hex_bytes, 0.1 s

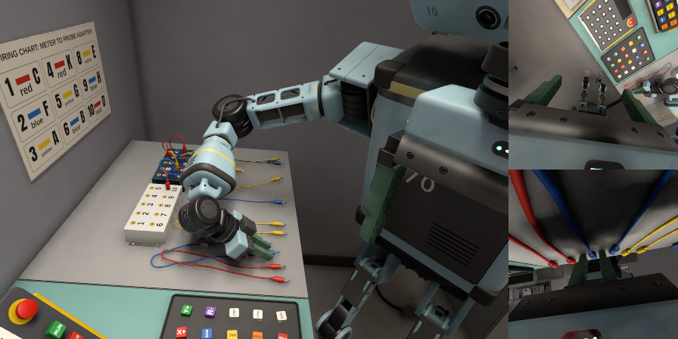R 70 572 535, 76 63 13, -17 0 99, 22. L 151 171 147, -1 100 0, -63 -1 78, 110. Base. Camera 587, 4 53 85, 100 -7 0

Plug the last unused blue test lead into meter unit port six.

800800800800800800FFF800800800800800800000800800800
